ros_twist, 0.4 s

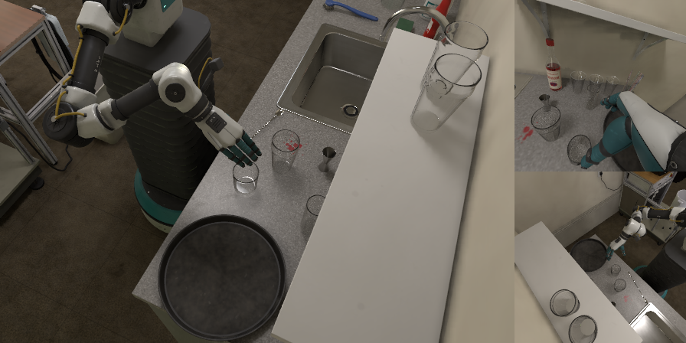R 457 -325 270, 20 34 -92, 92 -38 7, 96, tips 15 -12 123, 21 106 124, 4 106 125, -13 107 122, -28 104 102. Camera 706 -867 1079, -18 50 -85, 91 41 5

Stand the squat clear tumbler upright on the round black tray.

twist: {linear: {x: -0.013, y: 0.022, z: -0.125}, angular: {x: 0.36, y: -0.20, z: -0.61}}
gripper: {position: 0.096}
thumb: {thumb_x: 0.000, thumb_y: 0.000, thumb_z: 0.000}
index: {index_x: 0.000, index_y: 0.000, index_z: 0.000}
middle: {middle_x: 0.000, middle_y: 0.000, middle_z: 0.000}
ring: {ring_x: 0.000, ring_y: 0.000, ring_z: 0.000}
little: {little_x: 0.000, little_y: 0.000, little_z: 0.000}
